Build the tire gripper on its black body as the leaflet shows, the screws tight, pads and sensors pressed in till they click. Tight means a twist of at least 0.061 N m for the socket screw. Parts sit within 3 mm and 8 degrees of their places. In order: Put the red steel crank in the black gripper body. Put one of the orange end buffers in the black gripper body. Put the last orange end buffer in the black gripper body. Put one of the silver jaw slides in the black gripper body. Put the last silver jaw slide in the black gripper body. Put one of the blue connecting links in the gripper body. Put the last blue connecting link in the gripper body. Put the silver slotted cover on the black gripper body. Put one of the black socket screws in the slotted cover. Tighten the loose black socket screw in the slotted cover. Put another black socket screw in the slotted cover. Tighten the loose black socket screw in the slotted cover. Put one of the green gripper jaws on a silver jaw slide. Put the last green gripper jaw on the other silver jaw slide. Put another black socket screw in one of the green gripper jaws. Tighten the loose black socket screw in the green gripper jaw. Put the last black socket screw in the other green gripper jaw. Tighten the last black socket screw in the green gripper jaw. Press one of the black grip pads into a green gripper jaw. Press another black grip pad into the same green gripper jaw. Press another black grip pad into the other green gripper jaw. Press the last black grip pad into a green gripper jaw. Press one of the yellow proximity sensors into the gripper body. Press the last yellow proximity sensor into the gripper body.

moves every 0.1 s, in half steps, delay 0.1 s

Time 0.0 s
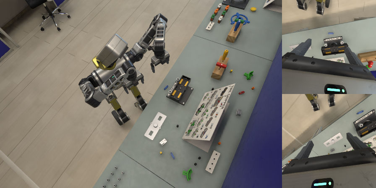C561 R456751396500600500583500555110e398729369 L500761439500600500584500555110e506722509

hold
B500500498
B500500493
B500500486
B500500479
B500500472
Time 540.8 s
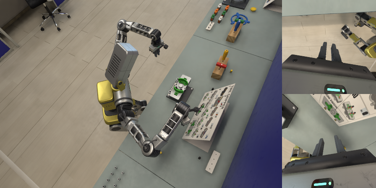C561 R527783339500600500542500409035e476759297 L496785486499600500424500435016e437738526

R552500400500504500500e497502497
R554502402e503494503
R555500403499502499500
R556504405499502499500
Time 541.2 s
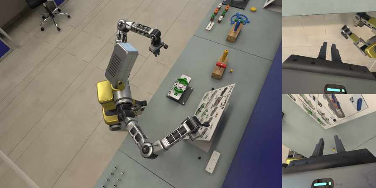C561 R538784318499600501539501408035e477759298 L496785486500600500424500435016e437738526

R555518406497504500500
R552536412
R541562430497502497500
R530584450497502497500
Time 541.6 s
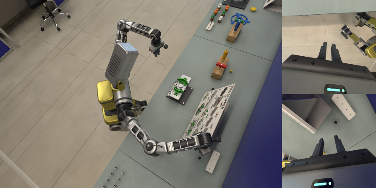C561 R549789298499600501537501407035e482760301 L496785486499600500424500435016e437738526

R517602471499504499500
R509606489
R503598497500502500500
R501584501500502500500
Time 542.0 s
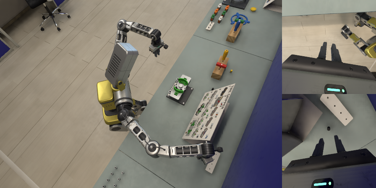C561 R552810293499600500536500407035e481768298 L496785486499600500424500435016e437738526

R501564501
R501542501499502499500
R500518500
hold
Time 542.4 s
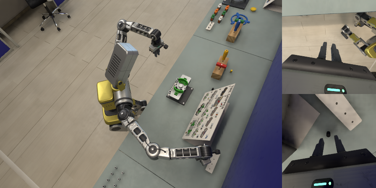C561 R552822293499600500534500406035e480771297 L496785486499600500424500435016e437738526

R500500500
hold
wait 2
R500514500
R501528501501498499500
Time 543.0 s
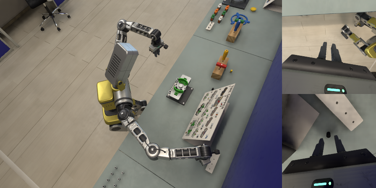C561 R552823293500600500534500406035e480771297 L496785486499600500424500435016e437738526

R501530501
R501518501
R500508500
hold
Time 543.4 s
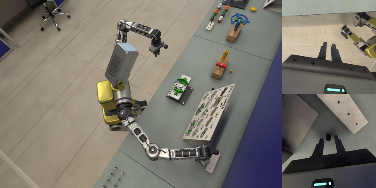C561 R552828293500600500535500406035e480773297 L496785486499600500424500435016e437738526

hold
R500500500500500500465
hold
hold
